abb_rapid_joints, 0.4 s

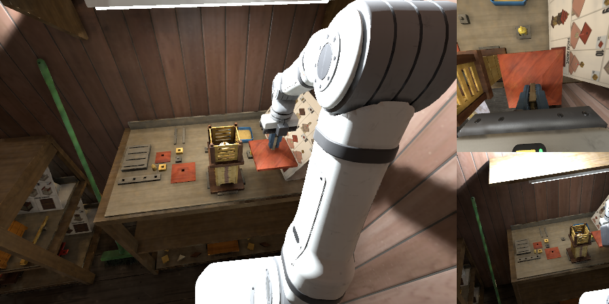R joints 9 13 114 0 53 -12, 500 -71 223, 0 0 -100, 5 -100 0, 12. Torso joints 530. Head -6 46. Camera 4 142 722, 69 -7 -72, -10 -100 0
MoveAbsJ [9.1,13.3,114.1,0.0,52.6,-12.2], vmax, fine, tool0;
g_MoveTo 11.8;
Set_torso [529.9];
Set_head [-5.5,46.4];

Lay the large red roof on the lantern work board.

MoveAbsJ [8.4,19.7,118.6,0.0,41.7,-11.5], vmax, fine, tool0;
g_MoveTo 7.0;
Set_head [-5.5,46.3];
